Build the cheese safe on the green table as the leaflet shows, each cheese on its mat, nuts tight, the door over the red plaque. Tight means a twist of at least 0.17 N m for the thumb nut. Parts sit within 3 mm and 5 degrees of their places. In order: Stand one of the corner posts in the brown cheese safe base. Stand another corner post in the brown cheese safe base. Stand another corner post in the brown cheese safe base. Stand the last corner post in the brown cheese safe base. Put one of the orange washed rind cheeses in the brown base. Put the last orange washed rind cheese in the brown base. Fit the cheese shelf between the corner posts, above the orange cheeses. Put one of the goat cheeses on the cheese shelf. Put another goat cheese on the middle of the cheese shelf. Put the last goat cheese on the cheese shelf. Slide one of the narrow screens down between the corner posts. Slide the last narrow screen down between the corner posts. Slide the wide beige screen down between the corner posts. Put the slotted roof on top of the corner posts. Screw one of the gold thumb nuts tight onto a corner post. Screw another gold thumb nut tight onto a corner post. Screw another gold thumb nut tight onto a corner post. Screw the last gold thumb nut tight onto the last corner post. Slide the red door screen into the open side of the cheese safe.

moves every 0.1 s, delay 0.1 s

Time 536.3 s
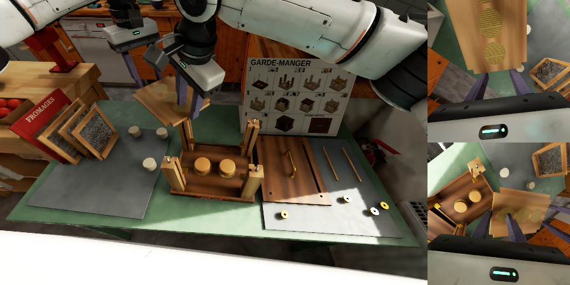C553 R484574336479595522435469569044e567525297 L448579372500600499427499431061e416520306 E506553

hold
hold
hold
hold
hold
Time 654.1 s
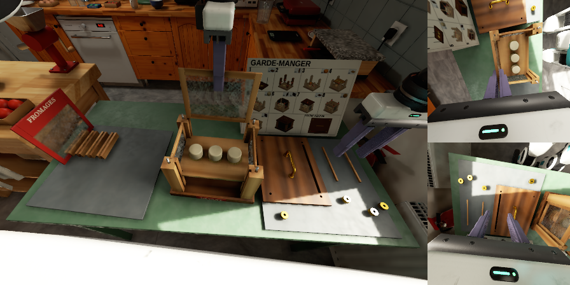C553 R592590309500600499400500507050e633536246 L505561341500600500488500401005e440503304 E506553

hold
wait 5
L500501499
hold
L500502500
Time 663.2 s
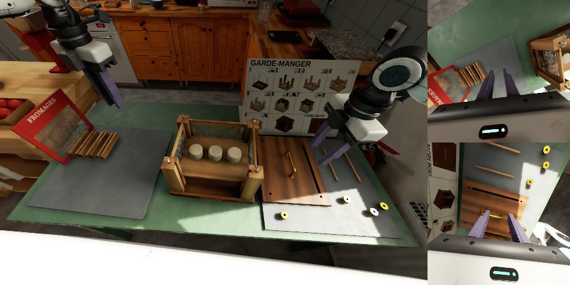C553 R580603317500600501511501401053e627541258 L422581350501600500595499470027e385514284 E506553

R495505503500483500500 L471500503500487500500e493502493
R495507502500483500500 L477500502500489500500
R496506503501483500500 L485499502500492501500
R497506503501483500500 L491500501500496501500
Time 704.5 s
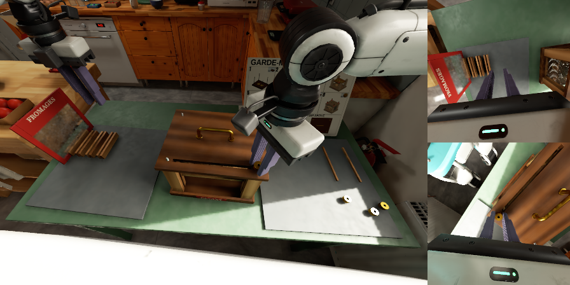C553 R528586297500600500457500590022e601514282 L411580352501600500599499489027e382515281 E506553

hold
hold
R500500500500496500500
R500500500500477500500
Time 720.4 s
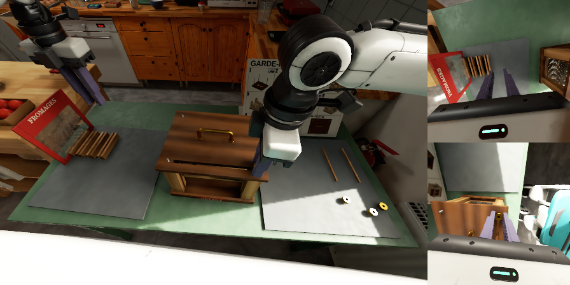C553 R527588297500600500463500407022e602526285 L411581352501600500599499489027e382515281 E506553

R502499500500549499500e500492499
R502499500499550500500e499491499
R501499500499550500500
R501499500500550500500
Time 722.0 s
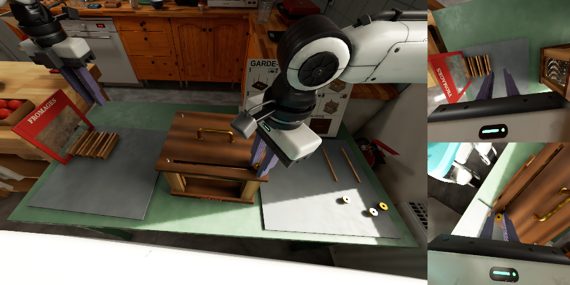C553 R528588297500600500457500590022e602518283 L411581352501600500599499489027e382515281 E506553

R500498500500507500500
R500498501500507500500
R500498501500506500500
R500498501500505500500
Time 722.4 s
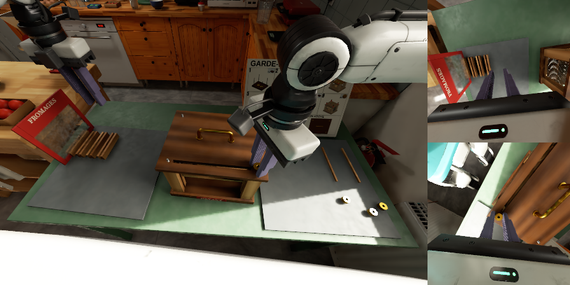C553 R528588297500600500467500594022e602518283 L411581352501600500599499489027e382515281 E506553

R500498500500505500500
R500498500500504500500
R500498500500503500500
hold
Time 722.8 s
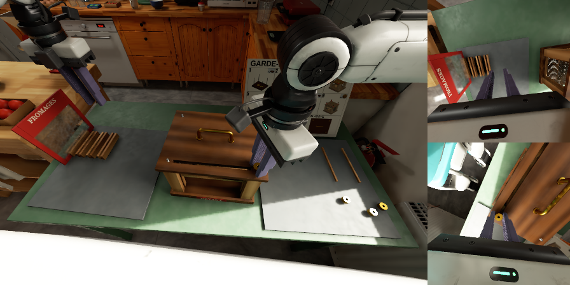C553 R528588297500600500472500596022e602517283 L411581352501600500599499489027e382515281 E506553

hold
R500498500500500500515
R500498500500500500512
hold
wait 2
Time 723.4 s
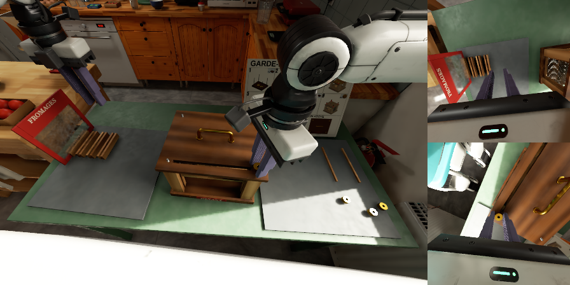C553 R528587297500600500473500596034e602517283 L411581352501600500599499489027e382515281 E506553

hold
R500500500500496500500
R500500500500478500500
R500501499500460500500
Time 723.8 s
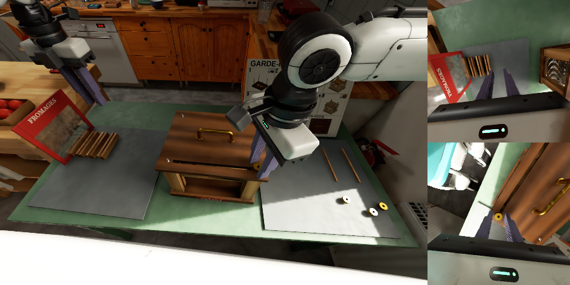C553 R528587297500600500459500591034e602518283 L411581352501600500599499489027e382515281 E506553

R500501500500451500500
R500500500500449500500e501505501
R500500500500449500500e500503501
R500500500500450499500e500505501
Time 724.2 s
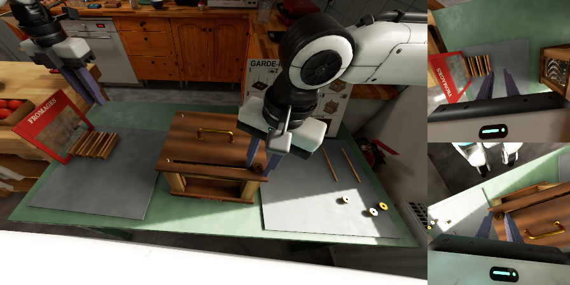C553 R528587297499600500408500538034e602520284 L411581352501600500599499489027e382515281 E506553

R501500500500450499500e500506501
R500500500500449500500e500506501
R500500500500449500500e500505501
R501500500500449499500e500505501
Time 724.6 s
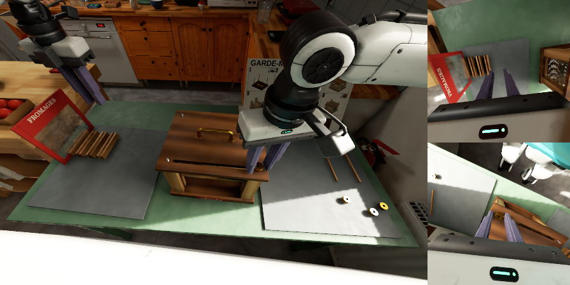C553 R528587297500600500407500463034e602523284 L411580352501600500599499489027e382515281 E506553

R500500500500449499500e499505502
R499500500500450500500e499505502
R500500500500450500500e500505501
R500500500500449500500e499505501
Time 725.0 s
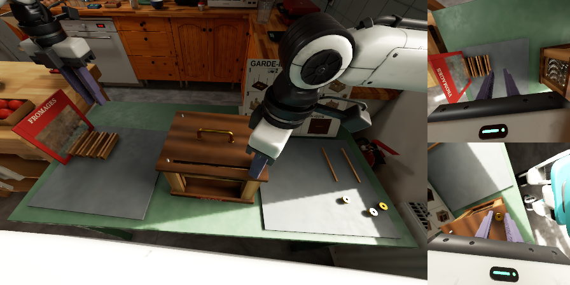C553 R528587297501600500459500409034e602525285 L411581352501600500599499489027e382515281 E506553

R500500500500449500500e499505501
R500500500500449500500e499505501
R500500500500450500500e499504501
R500500500500450500500
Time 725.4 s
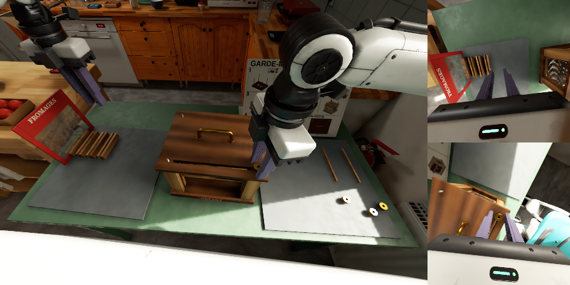C553 R528587296501600500534500406034e602528285 L411581352501600500599499489027e382515281 E506553

R500500500501449500500
R500501500501449500500
R500501500500449499500
R500500500500449499500e499501501
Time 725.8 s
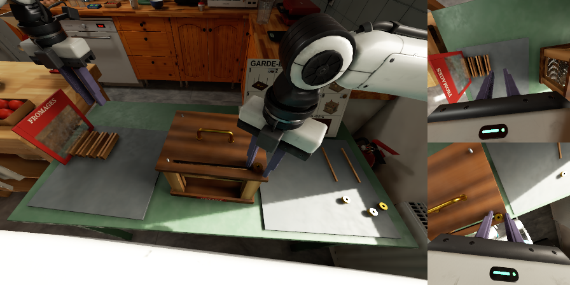C553 R528587296501600501590500457034e601530286 L411581352501600500599499489027e382515281 E506553

R500499500500450500500
R500499499500450500500
R500500500500449500500
R500501500500449500500
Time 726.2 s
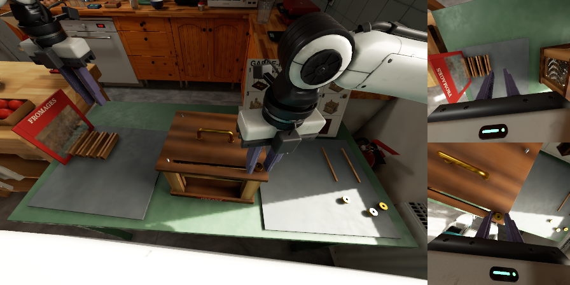C553 R528587296500600501595500532034e601532286 L411581352501600500599499489027e382515281 E506553

R500500500500450500500e500502500
R500500500500453500500
R500500500500471500500
R500500500500490500500
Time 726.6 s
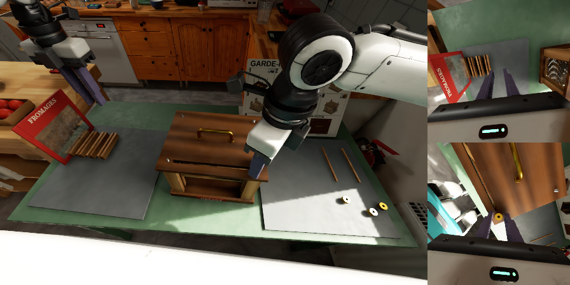C553 R528587296499600501558500582034e601533286 L411581352501600500599499489027e382515281 E506553

hold
hold
R500500500500500500493
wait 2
R500500500500501500504
R500500500500501500493
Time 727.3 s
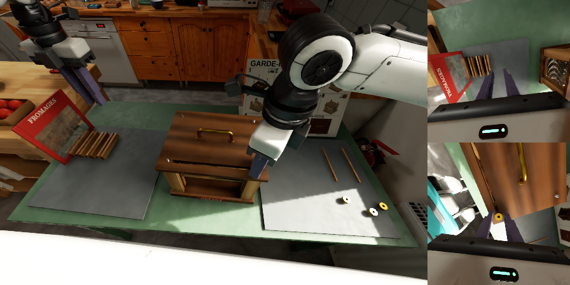C553 R528587296499600501556500583027e601533286 L411581352501600500599499489027e382515281 E506553

R500500500500500500500
hold
hold
R500500500500500500493
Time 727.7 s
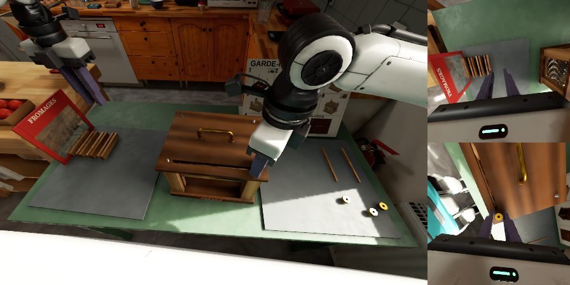C553 R528587296499600501556500583023e601533286 L411581352501600500599499489027e382515281 E506553

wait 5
R500502500
hold
R500503500
hold
hold
R500503500500522500500
R500503500500544500500
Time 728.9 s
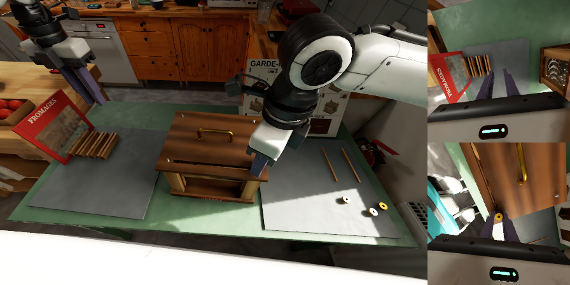C553 R528587296499600501567500574022e601533286 L411581352501600500599499489027e382515281 E506553

R500503501500551500500e501496500
R500503501500552500500e502495499
R500503501500552500500e503497499
R501503500500552500500e502498499
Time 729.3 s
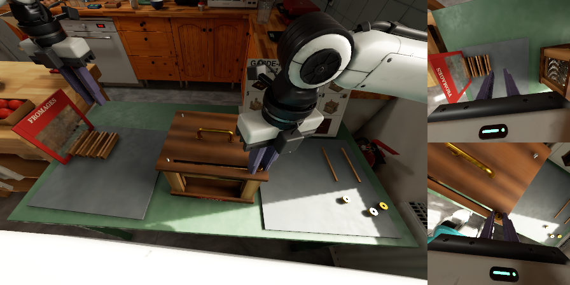C553 R528587296500600501600500507022e601531286 L411580352501600500599499489027e382515282 E506553

R501503501500553500500e502497499
R501503501500553500500
R501503501500552500500
R501503501500552500500
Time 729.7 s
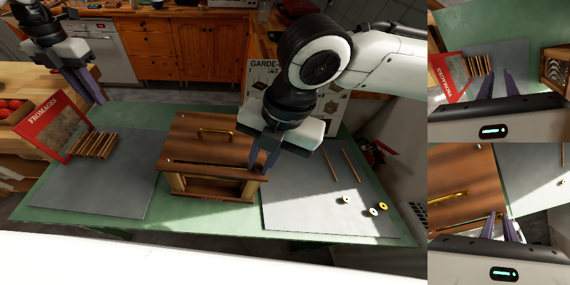C553 R528587296501600501575500434022e602530286 L411581352501600500599499489027e382515282 E506553

R501502501500553500500
R501502501500550500500e502495499
R501502501500538500500e502495499
R501502500500525500500e501497499
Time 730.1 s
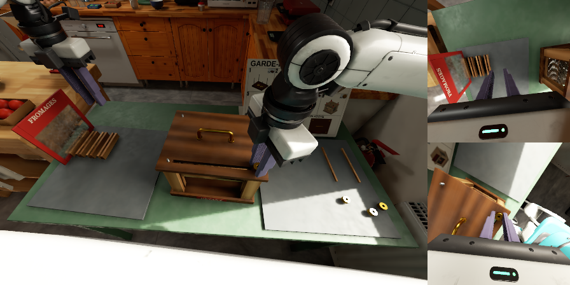C553 R527587297501600500516500401022e602528285 L411581352501600500599499489027e382515281 E506553

R502502500500516500500
R502503500500511500500
R502502500500508500500
R502502500500506499500
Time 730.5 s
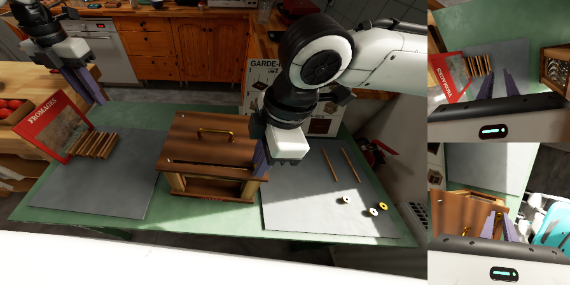C553 R527587297500600500497500400022e602527285 L411581352501600500599499489027e382515281 E506553

hold
hold
R502502500500523500500
R502502500500545500500
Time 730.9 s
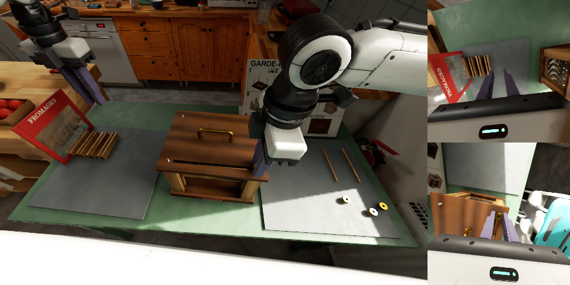C553 R527587297500600500481500402022e602527285 L411581352501600500599499489027e382515281 E506553

R502502500500553499500
R502502500500554499500e500493499
R502502500500554500500e500492499
R502502500500554500500e500494499
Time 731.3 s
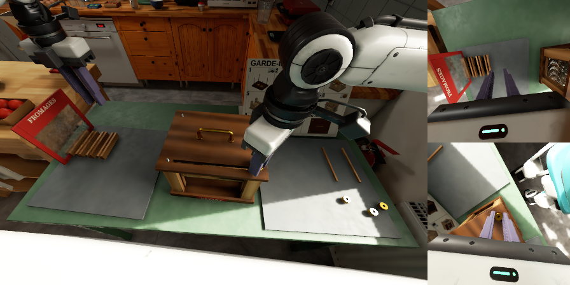C553 R528587297500600500416500446022e602524284 L411580352501600500599499489027e382515281 E506553

R502502500500554500500e500495499
R501502500499554500500e500495499
R501502500499554500500
R501502500500554500500
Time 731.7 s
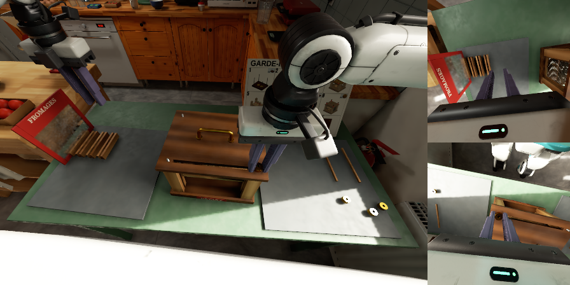C553 R528587297500600499403500523022e602522284 L411580352501600500599499489027e382515281 E506553

R501502500500554500500
R501502500500552500500
R500502500500540500500
R500501500500525500500
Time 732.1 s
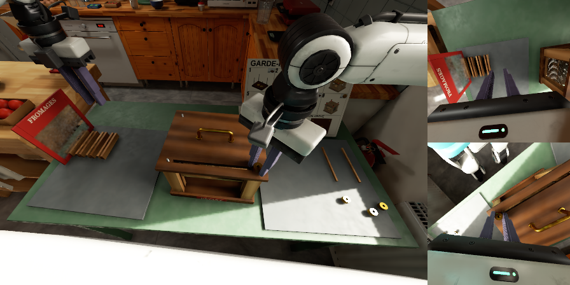C553 R528587297500600500442500582021e602520284 L411580352501600500599499489027e382515281 E506553

R500501500500515500500e500495499 L500500500
R500501500500511500500
R500501500500509500500
R500501500500507500500
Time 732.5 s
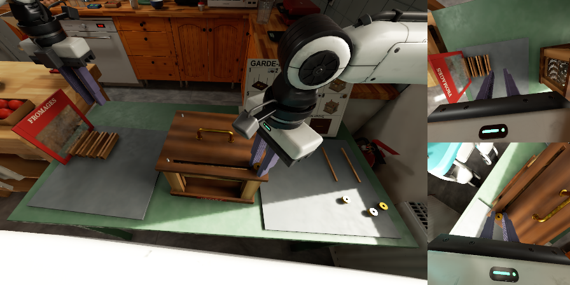C553 R528588297500600500457500590021e602519284 L411580352501600500599499489027e382515281 E506553

R500501500500504500504
hold
hold
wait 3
R500501500500503500500
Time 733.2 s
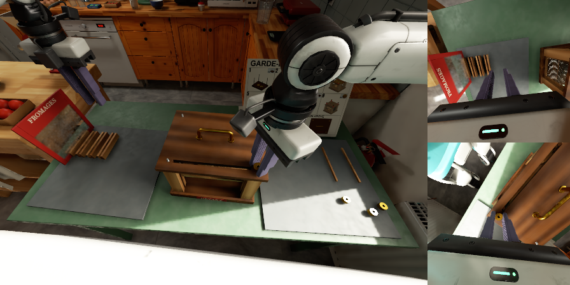C553 R528588297500600500460500592021e602519284 L411580352501600500599499489027e382515281 E506553

R500501500500504500500
R500501500500505500500
R500501500500505500500
R500501500500504500500
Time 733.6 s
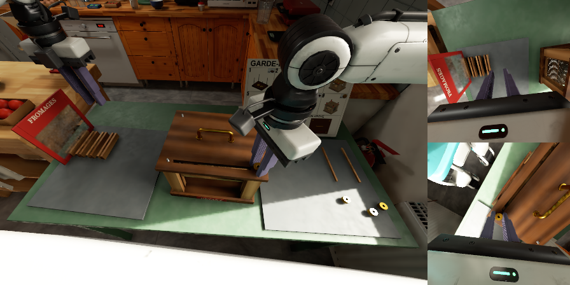C553 R528588297500600500465500594021e602519284 L411580352501600500599499489027e382515281 E506553

R500501500500504500500
hold
hold
hold
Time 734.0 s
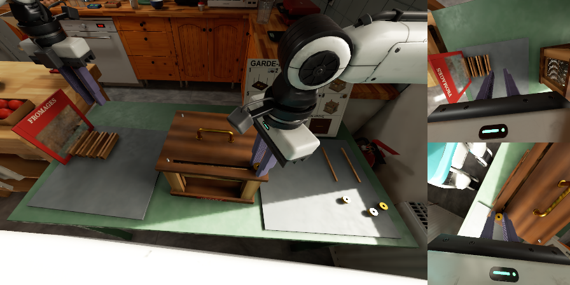C553 R528588297500600500468500595021e602519284 L411580352501600500599499489027e382515281 E506553

hold
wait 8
R500501500500502500500
R500501500500505500500
R500501500500506500500
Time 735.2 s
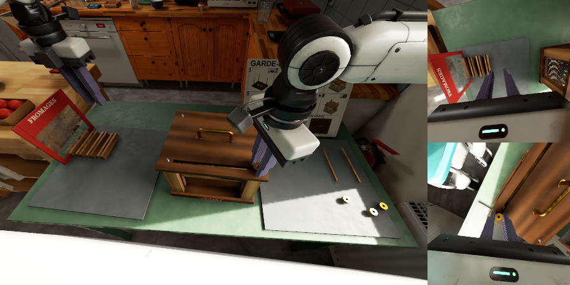C553 R528588297499600500469500595021e602519283 L411580352501600500599499489027e382515281 E506553

R500501500500506500500
R500501500500507500500
R500501500500507500500
hold
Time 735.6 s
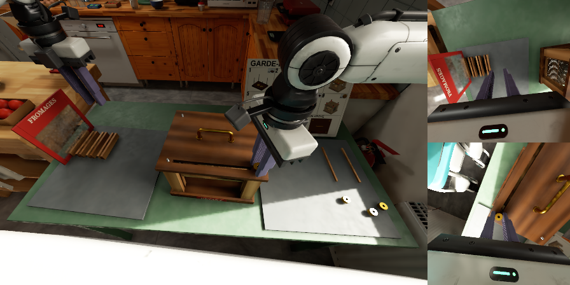C553 R528588297499600500477500597021e602518283 L411580352501600500599499489027e382515281 E506553

hold
R500501500500502500515
hold
hold
hold
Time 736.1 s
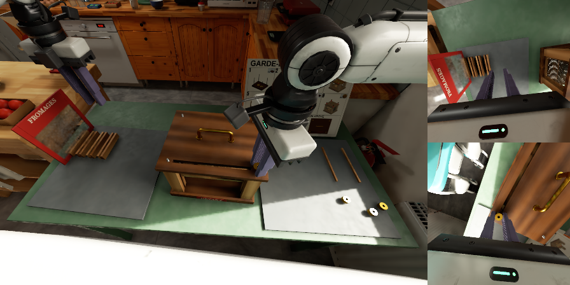C553 R528588297499600500479500598021e602518283 L411580352501600500599499489027e382515281 E506553

hold
hold
hold
hold
R500497501
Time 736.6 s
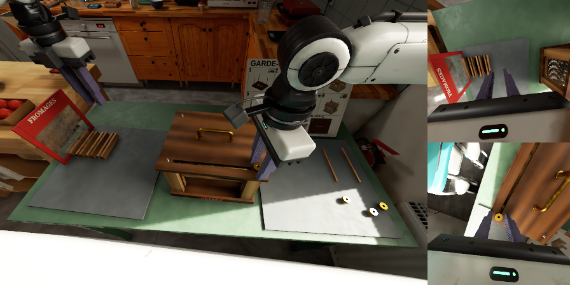C553 R528588297499600500480500598036e602518283 L411580352501600500599499489027e382515281 E506553

R500493500
R500488500
R501485500500499500500
R506485499500495500500
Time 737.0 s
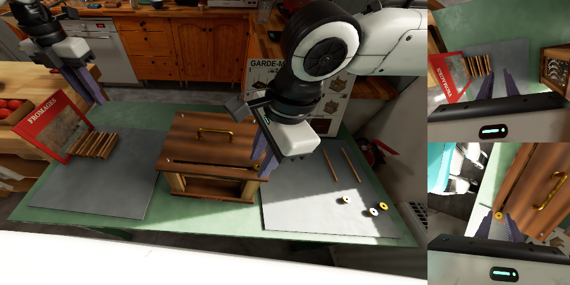C553 R529583297499600500479500598036e602516283 L411580352501600500599499489027e382515281 E506553

R512487498500491500500
R518492498500487500500
R522497497500484500500
R523500497500483500500
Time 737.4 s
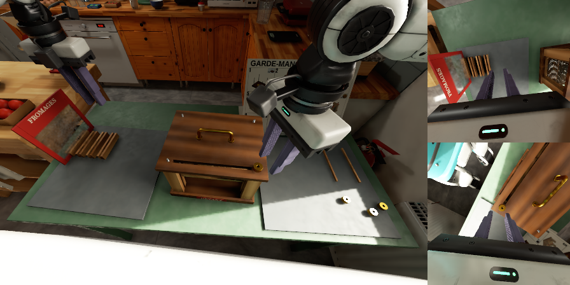C553 R536579296499600500462499592036e609517278 L411580352501600500599499489027e382515281 E506553

R523500498500483500500
R523500498500483500500
R523501498500483499500
R523502498500483499500
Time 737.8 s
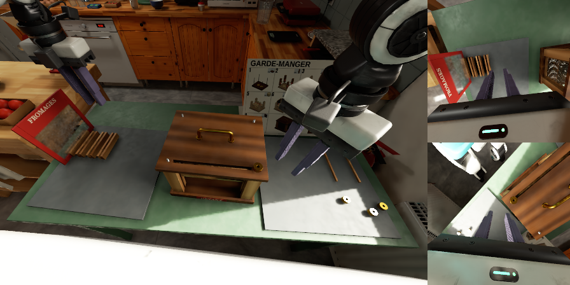C553 R546579295499600500439499579036e617520271 L411580352501600500599499489027e382515281 E506553

R522503498500483500500e516504483
R521506498500483500500
R521508498500482499500
R521511498499482499500
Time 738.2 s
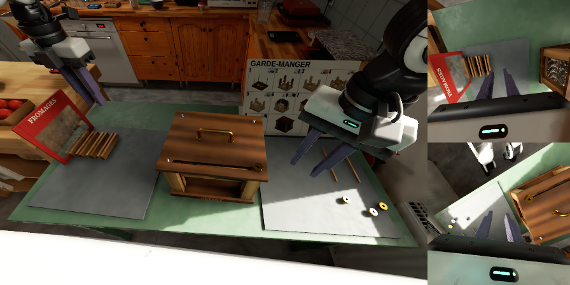C553 R555582294499600500420499560036e624523263 L411581352501600500599499489027e382515281 E506553

R520512499500483499500
R520513499500483500500
R520514499500483500500
R519515500500483499500
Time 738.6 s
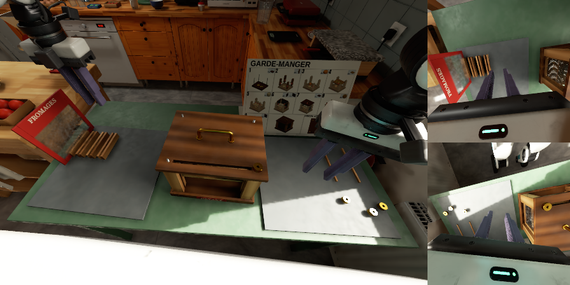C553 R564588293499600500407499537036e629528255 L411581352501600500599499489027e382515281 E506553

R519515500500483499500
R519515499500483500500
R519515498500483500500
R520515498501483500500
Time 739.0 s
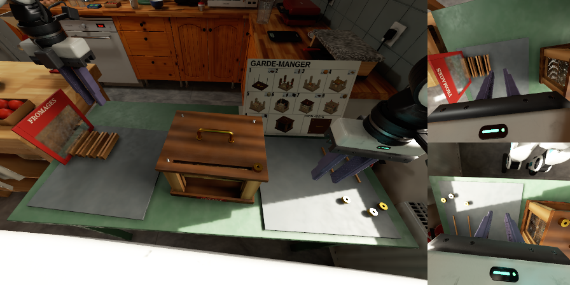C553 R572594293499600499401499511036e633532247 L411581352501600500599499489027e382515281 E506553

R519515499501483500500
R518515500500483499500
R518515501500483499500
R518515500500483500500
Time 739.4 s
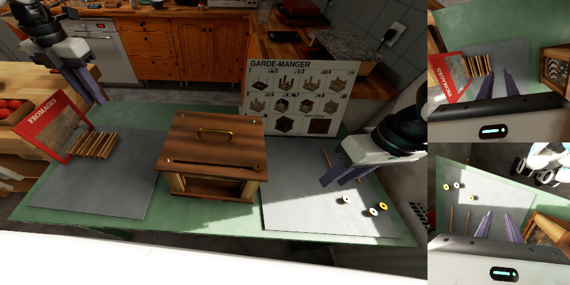C553 R580601293500600499401500485036e635534240 L411581352501600500599499489027e382515281 E506553

R519515499500482500500
R519515498501482499500
R520515499501483499500
R520515499500483500500
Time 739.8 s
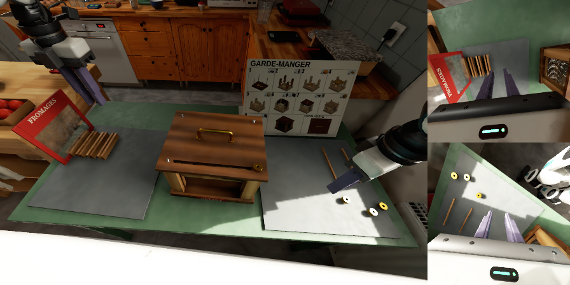C553 R589608292500600500409500459036e636536233 L411581352501600500599499489027e382515281 E506553

R520516499500483500500
R519515499500483500500
R519514499500483499500
R518514499501483499500
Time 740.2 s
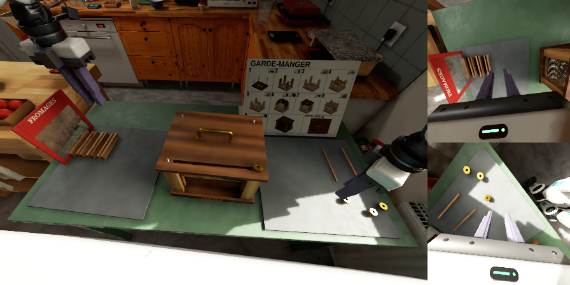C553 R597615292500600499422500437036e637537228 L411581352501600500599499489027e382515281 E506553

R518515500501483500500
R519516500500483500500
R518515500500483500500
R516518499500485500500
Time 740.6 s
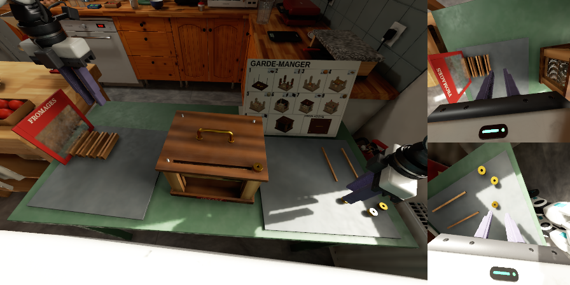C553 R605621291500600500441500419036e637537225 L411581352501600500599499489027e382515281 E506553

R514520499501487499500
R509520499501492499500
R504517500500497500500
R501514501
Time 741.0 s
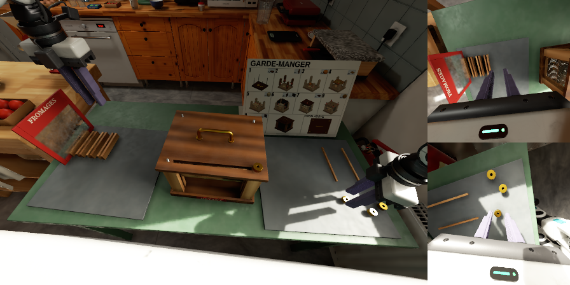C553 R609630291500600500452500412036e637538225 L411581352501600500599499489027e382515281 E506553

R500513500
R500510500
R500507501
hold
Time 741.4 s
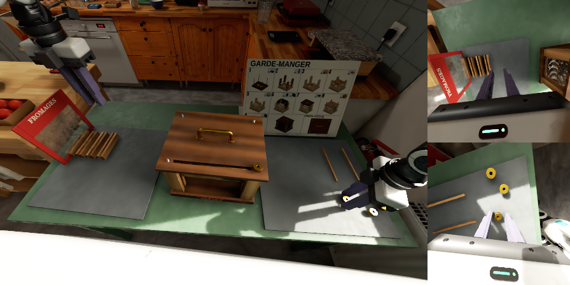C553 R610634291500600500452500412036e637539226 L411581352501600500599499489027e382515281 E506553

R500501500
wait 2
R500499501
R500499501500500500493
R500499501
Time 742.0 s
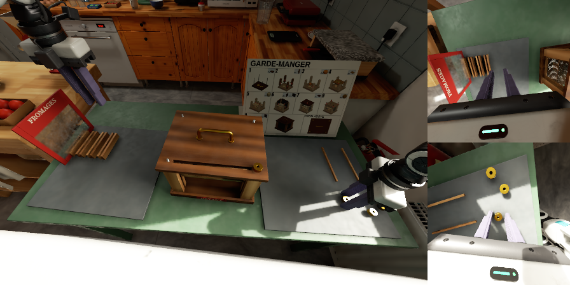C553 R610635291500600500452500412036e637539226 L411581352501600500599499489027e382515281 E506553

hold
R500500500500500500504
R500500500500500500493
hold
hold
